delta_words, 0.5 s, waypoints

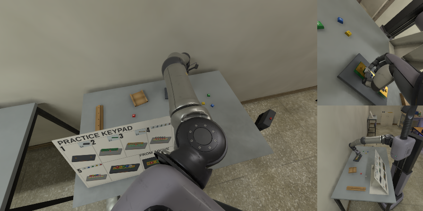R 160 645 487, 3 100 1, -2 1 -100, 4, tips 14 26 90, 15 49 92, 6 37 56, -8 35 50. Base. Head -50 60. Camera 676, 0 86 51, 100 0 0

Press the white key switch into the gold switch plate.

R right 1 down 9 tipnear 1 cw 3 close 4t500503498i501497499m500500501r500500500 B500500500
